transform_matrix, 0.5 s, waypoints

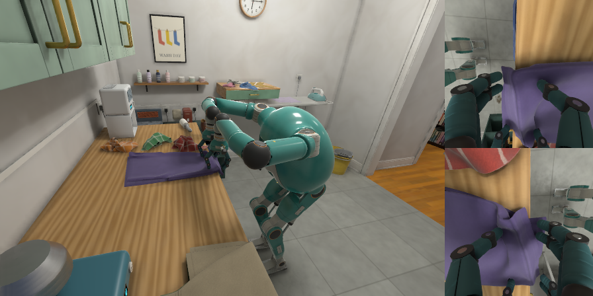R 457 -67 909, 9 -1 -100, -100 0 -9, 56, tips 0 -36 146, 12 38 147, -12 37 146. L 443 68 909, 9 0 -100, 100 0 9, 57, tips 0 39 146, 12 -35 147, -12 -35 147. Base. Camera 649 896 1433, -24 -86 -44, -97 25 3
right matrix: -0.002 -0.996 0.088 0.457 -1.000 0.002 -0.005 -0.067 0.005 -0.088 -0.996 0.909; gripper: 0.056; thumb: 0.000 -0.036 0.146; index: 0.012 0.038 0.147; middle: -0.012 0.037 0.146
left matrix: 0.002 0.996 0.087 0.443 1.000 -0.002 0.001 0.068 0.001 0.087 -0.996 0.909; gripper: 0.057; thumb: 0.000 0.039 0.146; index: 0.012 -0.035 0.147; middle: -0.012 -0.035 0.147
base: 0.000 0.000 0.000

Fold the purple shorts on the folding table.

right matrix: -0.002 -0.993 0.120 0.456 -1.000 0.002 0.002 -0.067 -0.002 -0.120 -0.993 0.915; gripper: 0.064; thumb: 0.000 -0.042 0.145; index: 0.012 0.041 0.146; middle: -0.012 0.040 0.146
left matrix: 0.001 0.993 0.118 0.442 1.000 -0.001 -0.002 0.068 -0.002 0.118 -0.993 0.916; gripper: 0.064; thumb: 0.000 0.042 0.146; index: 0.012 -0.041 0.146; middle: -0.012 -0.041 0.146
